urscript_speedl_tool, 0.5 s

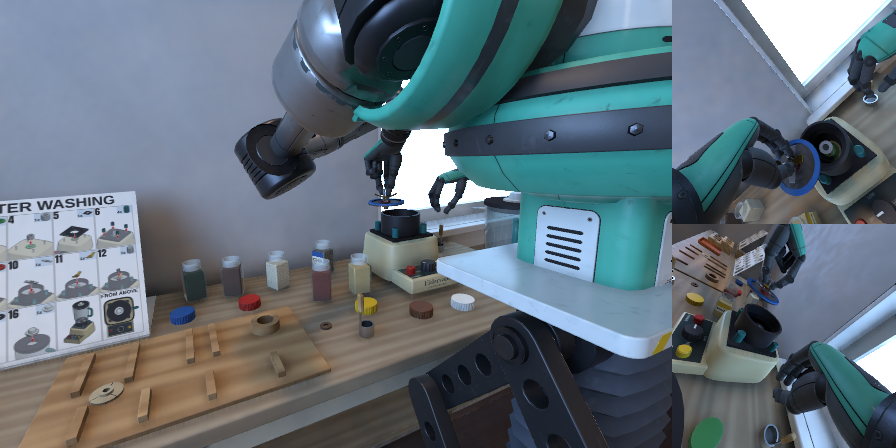R 305 193 942, -26 96 2, -96 -26 6, 10, tips 15 35 124, 21 59 125, 4 60 125, -12 60 122, -27 62 109. L 125 118 824, -3 100 4, 27 4 -96, 6, tips 15 -37 124, 23 -57 125, 6 -59 125, -10 -43 56, -22 -41 51. Base. Camera 343, -1 24 97, 100 3 0

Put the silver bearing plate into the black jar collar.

speedl(in_tool([0.000, 0.000, 0.000, 0.00, 0.00, 0.00]), a=5) # right
rq_move(229) # right
set_thumb([0.000, 0.000, 0.000]) # right
set_index([0.000, 0.000, 0.000]) # right
set_middle([0.000, 0.000, 0.000]) # right
set_ring([0.000, 0.000, 0.000]) # right
set_little([0.000, 0.000, 0.000]) # right
speedl(in_tool([0.091, -0.042, 0.030, -0.01, -0.02, -0.17]), a=5) # left
rq_move(255) # left
set_thumb([0.000, 0.000, 0.000]) # left
set_index([0.000, 0.000, 0.000]) # left
set_middle([0.000, 0.000, 0.000]) # left
set_ring([0.000, 0.000, 0.000]) # left
set_little([0.000, 0.000, 0.000]) # left
set_base([0.000, 0.000, 0.000])
